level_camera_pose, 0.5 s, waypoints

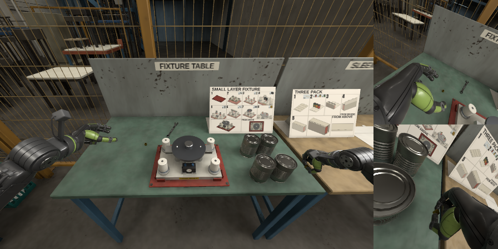R 550 532 381, 1 100 1, 24 -1 97, 2, tips 18 34 106, 18 58 108, 7 44 64, -10 41 57, -22 41 52. L -305 350 408, 61 57 55, 67 -1 -74, 63, tips 15 -8 124, 24 -86 126, 6 -86 125, -10 -40 66, -21 -39 59. Base. Camera 584, 0 60 80, 100 0 0
R637633345501600501524499597002t500500500i500500500m500500500r500500500l500500500 L424588352561557555567499426063t500500500i500500500m500500500r500500500l500500500 B500500500

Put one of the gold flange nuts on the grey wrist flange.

R635626345501600501524499597000t501504497i501494496m500501499r500502499l500501499 L424588352561557555567499426064m500501500
